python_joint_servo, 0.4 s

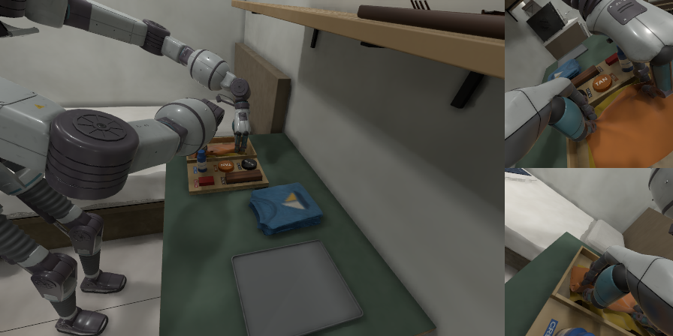R joints 84 7 -95 82 -92 47 143, 545 291 43, 0 1 -100, -27 96 1, 0, tips 22 47 152, 34 68 154, 9 67 153. L joints 76 57 -79 80 112 -52 -69, 698 342 45, 0 -1 -100, -27 96 -1, 0, tips 25 -46 152, 34 -64 155, 9 -61 153. Torso joints 515. Base. Camera 725 -548 590, 4 81 -59, 100 1 8
right.servo_j([1.458, 0.117, -1.666, 1.431, -1.601, 0.817, 2.495])
right.gripper.move(0.000)
right.move_thumb(0.022, 0.047, 0.152)
right.move_index(0.034, 0.068, 0.154)
right.move_middle(0.009, 0.067, 0.153)
left.servo_j([1.322, 0.998, -1.373, 1.395, 1.960, -0.908, -1.201])
left.gripper.move(0.000)
left.move_thumb(0.025, -0.046, 0.152)
left.move_index(0.034, -0.064, 0.155)
left.move_middle(0.009, -0.061, 0.153)
torso.move(0.515)
base.move(0.000, 0.000, 0.000)

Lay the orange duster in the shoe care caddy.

right.servo_j([1.476, 0.142, -1.656, 1.465, -1.593, 0.831, 2.504])
right.gripper.move(0.023)
right.move_thumb(0.022, 0.036, 0.153)
right.move_index(0.034, 0.080, 0.155)
right.move_middle(0.009, 0.080, 0.155)
left.servo_j([1.342, 0.998, -1.369, 1.421, 1.942, -0.917, -1.159])
left.gripper.move(0.022)
left.move_thumb(0.022, -0.037, 0.153)
left.move_index(0.034, -0.080, 0.155)
left.move_middle(0.009, -0.079, 0.155)
